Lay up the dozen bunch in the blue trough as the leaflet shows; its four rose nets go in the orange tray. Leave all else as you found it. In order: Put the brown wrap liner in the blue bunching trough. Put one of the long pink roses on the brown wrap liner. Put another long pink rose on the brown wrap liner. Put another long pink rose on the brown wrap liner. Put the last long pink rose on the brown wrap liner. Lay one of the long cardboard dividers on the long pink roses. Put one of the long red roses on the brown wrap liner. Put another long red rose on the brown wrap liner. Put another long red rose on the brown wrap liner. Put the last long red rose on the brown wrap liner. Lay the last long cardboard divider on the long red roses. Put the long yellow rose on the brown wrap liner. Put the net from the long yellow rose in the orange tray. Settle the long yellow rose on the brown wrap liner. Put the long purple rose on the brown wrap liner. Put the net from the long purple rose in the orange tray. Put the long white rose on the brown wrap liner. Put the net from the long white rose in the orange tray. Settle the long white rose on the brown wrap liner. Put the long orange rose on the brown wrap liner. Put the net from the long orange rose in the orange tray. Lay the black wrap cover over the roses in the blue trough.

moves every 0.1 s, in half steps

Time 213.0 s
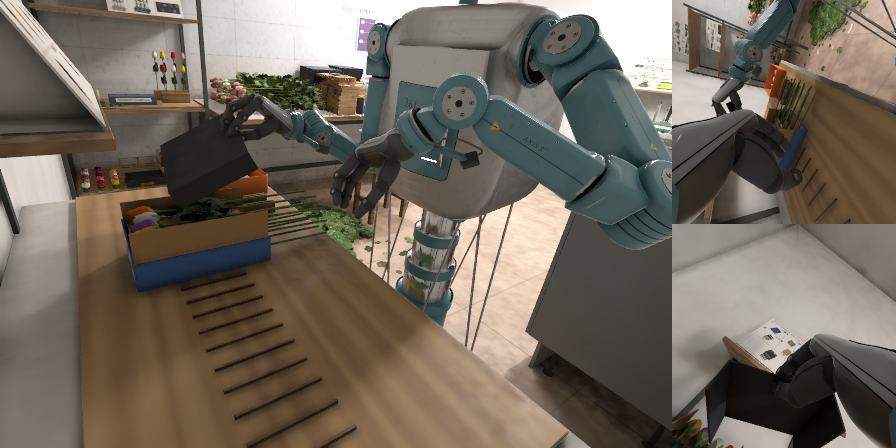C526 R453541425433542439469409472000t514541623i522548624m505554624e532572515 L511558387459587472555499416031t515476624i521430625m504430625e605540361

R522494467498496501500e498498486
R514496482t504512496i498491496m500495498e498500492
R506498492
hold
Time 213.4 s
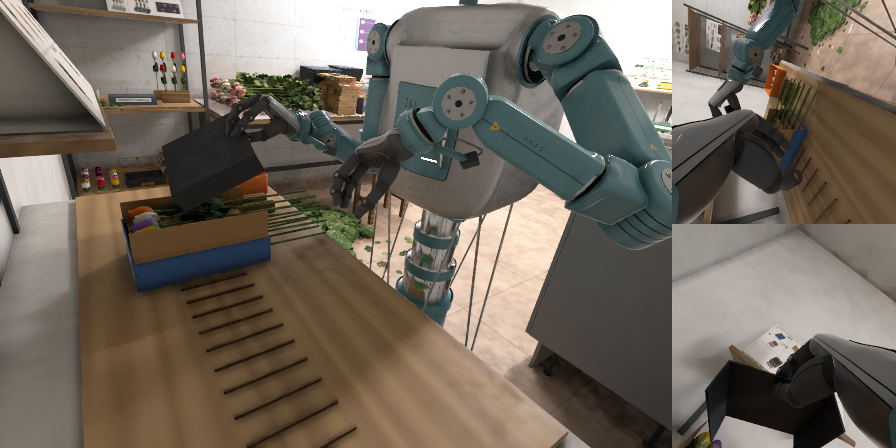C526 R457540420434541438469409473000t514540623i521550625m505554624e532571512 L511558387459587472555499416031t515476624i521430625m504430625e605540361

hold
Rt505514495i499488495
hold
hold
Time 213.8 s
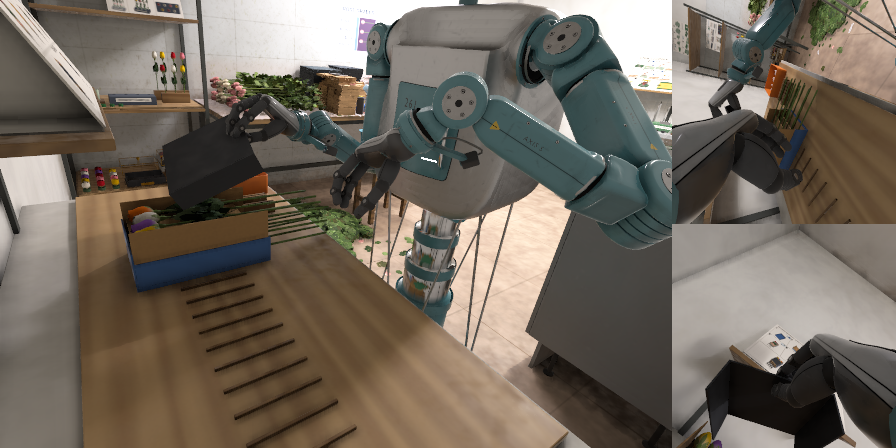C526 R457540420434541438469409473000t514539624i521551625m505554624e532571512 L511557387459587472555499416031t515476624i521430625m504430625e605540361

Re491500506
Re474500519
Re454500531
Re441496536
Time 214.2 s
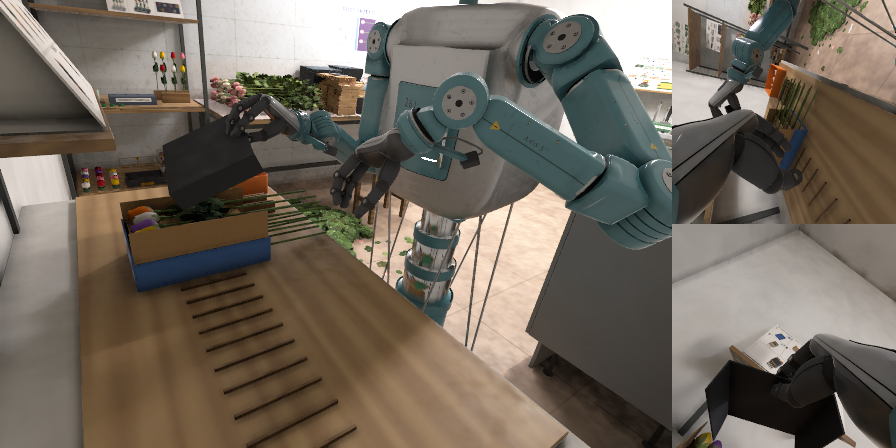C526 R457540420434541438469409472000t514539624i521551625m505554624e527571516 L511557387459587472555499416031t515476624i521430625m504430625e605540361

Re432492539
Rt506514495e425486538
Re418480536
Re414472533
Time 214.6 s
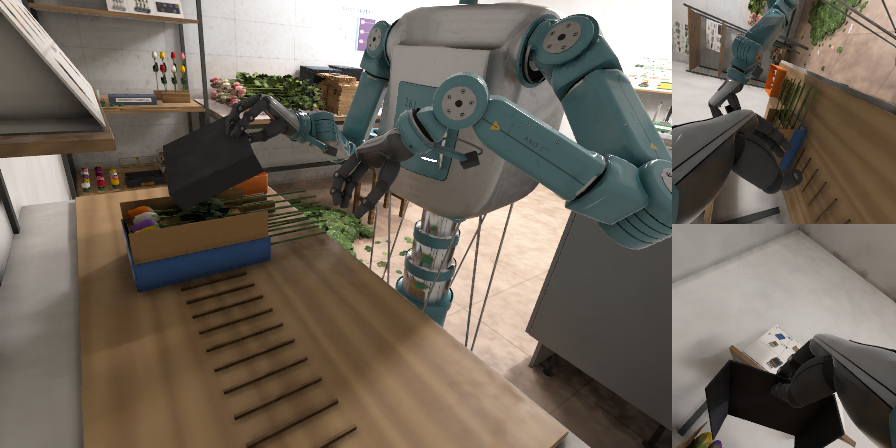C526 R457540420434541438469409473000t514539624i521551625m505554624e511569524 L511558387459587472555499416031t515476624i521430625m504430625e605540361

R499502502499496496500e433474528
R499502502494492493500e466484521
R499504502489486489500
R499508504483480484500
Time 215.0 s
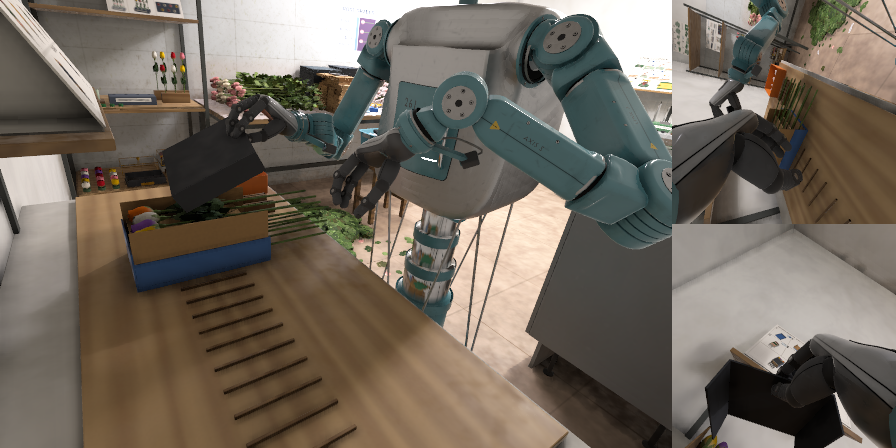C526 R457541420439541432466409475000t515539624i521551625m505553624e502565529 L511557387459587472555499416031t515476624i521430625m504430625e605540361

R497512505483480484500
R497516505486484487500
R497522505490490492500
R498528507
